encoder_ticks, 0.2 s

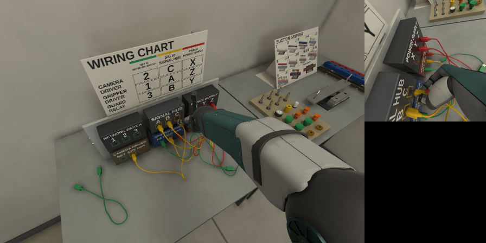R joints -69 26 101 19 110, 269 604 159, -30 78 -55, 74 -17 -65, 3, tips 16 33 124, 16 56 125, 7 45 63. Torso joints 598. Base. Head 53 49. Camera -12 235 698, 40 52 -75, 79 -61 0
1268,2339,3198,2269,3299,3,16,33,124,16,56,125,7,45,63,598,0,0,2048,2647,2602

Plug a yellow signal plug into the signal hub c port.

1268,2343,3193,2271,3299,0,22,69,105,24,21,104,7,45,62,598,0,0,2048,2646,2601
